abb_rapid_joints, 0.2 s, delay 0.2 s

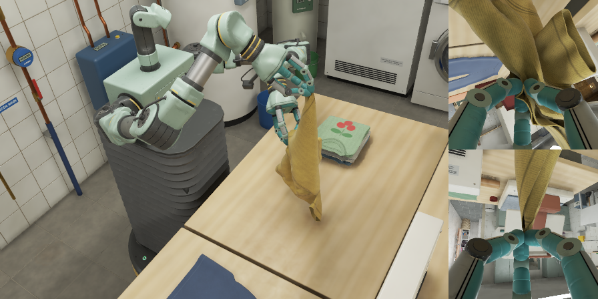R joints 117 20 -62 77 110 -111 13, 622 -65 1284, 73 27 -62, 0 92 39, 0, tips 0 -6 147, 6 5 146, -7 1 147. L joints 89 33 -66 119 -138 81 108, 542 1 1045, 56 -58 -59, 72 70 0, 3, tips 0 8 148, 8 -5 148, -8 -6 149. Torso joints 254. Base. Camera 1013 -897 1900, -47 59 -65, 83 56 -9
T_ROB_R: MoveAbsJ [116.5,19.8,-61.9,76.8,109.7,-111.0,13.0], vmax, fine, tool0;
T_ROB_R: g_MoveTo 0.0;
T_ROB_R: Set_thumb [0.0,-6.1,147.3];
T_ROB_R: Set_index [6.5,4.9,146.1];
T_ROB_R: Set_middle [-6.9,1.1,147.2];
T_ROB_L: MoveAbsJ [88.6,33.3,-66.2,118.6,-137.9,81.2,108.3], vmax, fine, tool0;
T_ROB_L: g_MoveTo 2.6;
T_ROB_L: Set_thumb [0.0,8.4,148.3];
T_ROB_L: Set_index [7.8,-5.0,148.4];
T_ROB_L: Set_middle [-8.1,-6.3,148.8];
Set_torso [254.1];
Set_base [0.0,0.0,0.0];

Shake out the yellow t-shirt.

T_ROB_R: g_MoveTo 34.7;
T_ROB_R: Set_thumb [0.0,20.6,128.8];
T_ROB_R: Set_index [-22.7,-13.0,120.6];
T_ROB_R: Set_middle [25.3,-14.7,118.6];
T_ROB_L: MoveAbsJ [88.6,33.3,-66.2,118.6,-137.8,81.2,108.2], vmax, fine, tool0;
T_ROB_L: g_MoveTo 0.0;
T_ROB_L: Set_thumb [0.0,-3.9,142.3];
T_ROB_L: Set_index [-5.2,3.0,139.9];
T_ROB_L: Set_middle [6.7,4.4,139.7];
Set_base [0.0,-0.1,0.0];
